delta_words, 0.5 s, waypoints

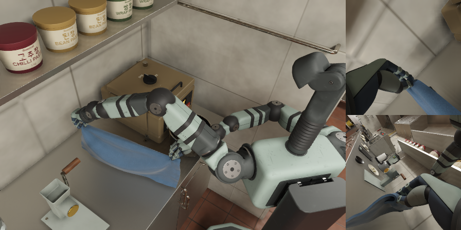R 43 886 648, -60 78 -18, -72 -62 -31, 0, tips 9 30 105, 18 40 105, 2 42 107, -11 38 102. L -348 866 798, -12 99 8, 83 14 -54, 1, tips 14 -29 105, 22 -42 105, 3 -43 106, -11 -38 102. Camera 1086, 3 71 71, 100 -5 0

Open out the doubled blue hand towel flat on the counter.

R right 23 up 22 away 42 tipaway 6 cw 1 tipright 8 open 1t505522492i498489495m502491495r500500500 L right 35 up 26 away 66 cw 3 close 1t500479492i494510496m501508496r500500500
